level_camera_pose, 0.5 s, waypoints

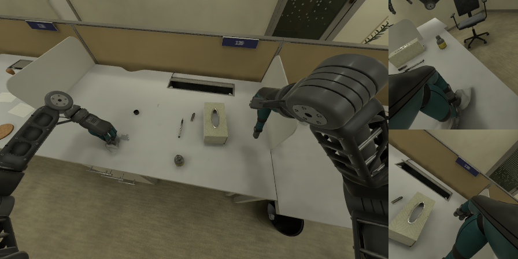R 186 319 238, 0 100 0, 18 0 98, 96, tips 15 -12 123, 21 106 124, 4 106 125, -13 107 122. L -397 543 272, -2 99 -14, -98 1 17, 0, tips 15 -38 125, 21 -51 126, 3 -49 125, -12 -47 122. Base. Head 10 58. Camera 1320, 0 85 52, 100 0 0
R546580310500600500518500598096t500500500i500500500m500500500r500500500 L401636318498599486402501517000t500500500i500500500m500500500r500500500 B500500500 E500500

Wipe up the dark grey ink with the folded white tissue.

L400638318498599486402501517000t502485495i499510496m501504498
